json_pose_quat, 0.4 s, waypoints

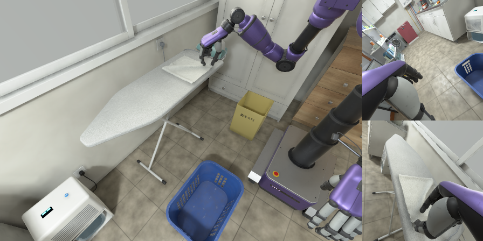R 169 -898 921, 0 0 -100, 67 -74 0, 16, tips 27 52 217, 27 112 218, 12 76 119, -17 71 107, -37 70 97. L 662 -5 791, 0 0 -100, -100 0 0, 168, tips 26 19 216, 37 -182 218, 7 -183 219, -22 -184 213, -49 -181 180. Camera 1195 -331 1591, -51 -42 -75, -62 78 -1
{"right": {"position": [0.169, -0.898, 0.921], "rotation": [0.001, 0.933, 0.359, -0.003], "gripper": 0.016, "thumb": [0.027, 0.052, 0.217], "index": [0.027, 0.112, 0.218], "middle": [0.012, 0.076, 0.119], "ring": [-0.017, 0.071, 0.107], "little": [-0.037, 0.070, 0.097]}, "left": {"position": [0.662, -0.005, 0.791], "rotation": [0.001, 0.707, -0.707, 0.000], "gripper": 0.168, "thumb": [0.026, 0.019, 0.216], "index": [0.037, -0.182, 0.218], "middle": [0.007, -0.183, 0.219], "ring": [-0.022, -0.184, 0.213], "little": [-0.049, -0.181, 0.180]}}

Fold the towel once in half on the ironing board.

{"right": {"position": [0.145, -0.872, 0.922], "gripper": 0.019, "thumb": [0.026, 0.049, 0.218], "index": [0.027, 0.115, 0.219], "middle": [0.011, 0.076, 0.124], "ring": [-0.017, 0.071, 0.110], "little": [-0.036, 0.069, 0.099]}}
